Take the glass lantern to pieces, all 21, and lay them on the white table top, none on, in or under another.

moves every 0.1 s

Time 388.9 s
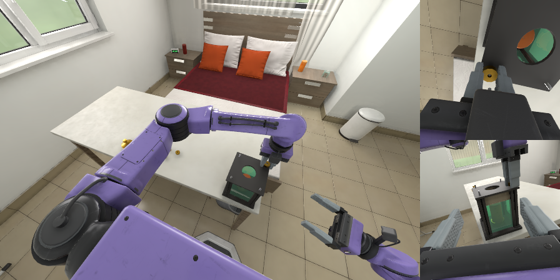C550 R580623283422497563563500578094e615591172 L557627324499600500406499533023e473572329

L500499500500431500500
L500499500500431500500
L501499500500431500500
L501499500500432501500
L501499500500432501500
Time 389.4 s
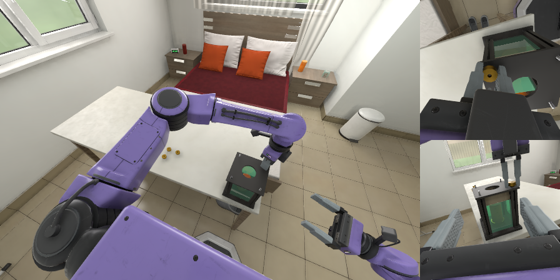C550 R580623283422497563563500578094e615591172 L557627324500600499434499425023e474559327

L501499500500432500500
L500499500500431500500
L500499500500431500500
L500499500500431500500
L500499500500432501500
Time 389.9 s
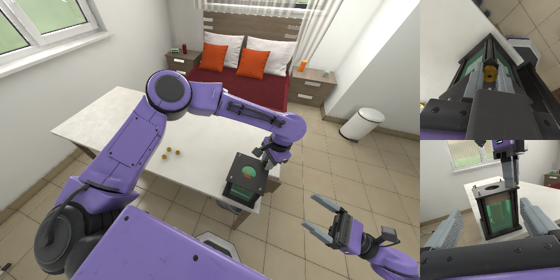C550 R580623283422496563563500578094e615591172 L557627325501600499535499406023e477546322

L500499500500432501500
L500499500500431500500
L500499500500431500500
L500499500500442500500
L500499500500465500500
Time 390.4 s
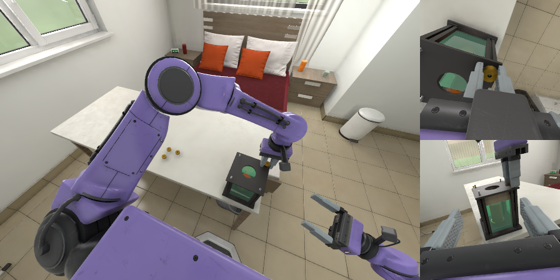C550 R580623283422496563563500578094e615591172 L557627325501600499598499479023e482535312

hold
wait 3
L499498500
hold
hold
hold
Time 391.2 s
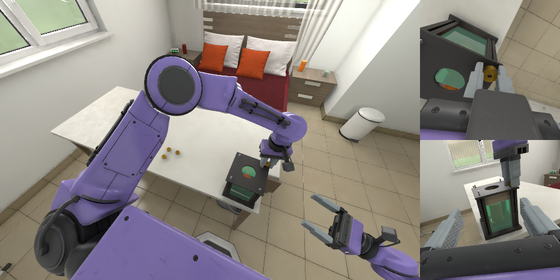C550 R580623283422496563563500578094e615591172 L556627325501600499599499485023e482533311

L499500500500500500515
hold
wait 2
L500500500
hold
hold
